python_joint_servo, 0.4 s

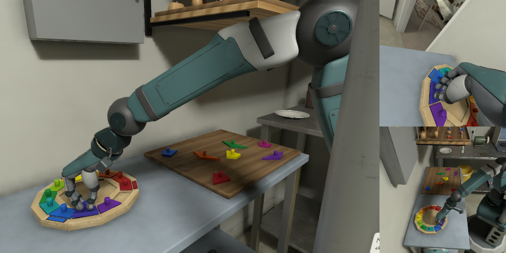R joints -62 12 109 22 -5, 307 485 44, 5 -2 -100, 42 91 1, 5, tips 16 36 125, 24 54 125, 7 57 126. Torso joints 395. Base. Camera -216 356 367, 94 -20 -28, -20 -98 1
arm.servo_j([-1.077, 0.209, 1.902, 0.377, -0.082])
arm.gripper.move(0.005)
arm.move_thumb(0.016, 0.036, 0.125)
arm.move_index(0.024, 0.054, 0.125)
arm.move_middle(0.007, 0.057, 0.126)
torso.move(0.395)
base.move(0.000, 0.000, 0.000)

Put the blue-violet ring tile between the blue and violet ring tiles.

arm.servo_j([-1.074, 0.217, 1.906, 0.364, -0.084])
arm.gripper.move(0.000)
arm.move_thumb(0.015, 0.042, 0.123)
arm.move_index(0.024, 0.053, 0.126)
arm.move_middle(0.006, 0.054, 0.125)
